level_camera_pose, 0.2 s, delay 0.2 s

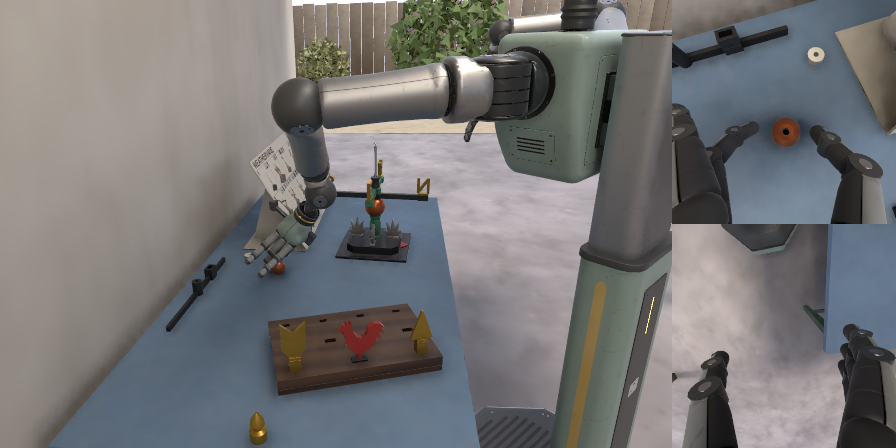R 488 336 1610, 0 100 0, -99 0 16, 126, tips 0 -75 145, 23 74 147, 0 74 147, -23 74 147. L -167 559 1208, -52 82 24, 49 6 87, 59, tips 0 40 145, 23 -102 130, 0 -37 146, -23 -101 131. Base. Camera 609, -1 36 93, 100 2 0
R622584652500600500401500516126t500500500i500500500m500500500r500500500 L458640552448582524549506587059t500500500i500500500m500500500r500500500 B500500500

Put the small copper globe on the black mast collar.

L458643552448582524549506587059i500499499m500499500r500497497
